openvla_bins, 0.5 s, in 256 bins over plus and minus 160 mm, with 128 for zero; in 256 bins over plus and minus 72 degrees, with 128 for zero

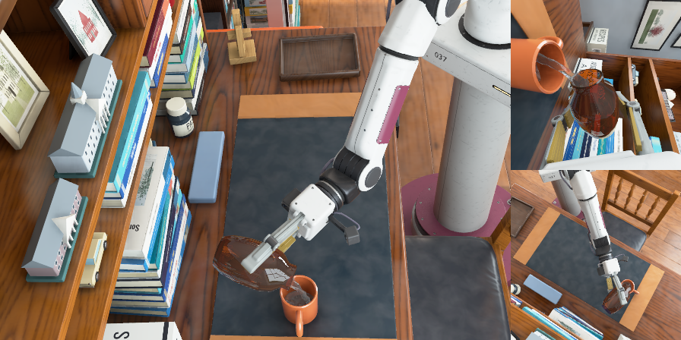R -6 174 1185, -71 64 -28, 2 -38 -92, 81. Camera 1143, -10 -64 -76

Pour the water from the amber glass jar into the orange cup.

133 128 122 136 118 134 126
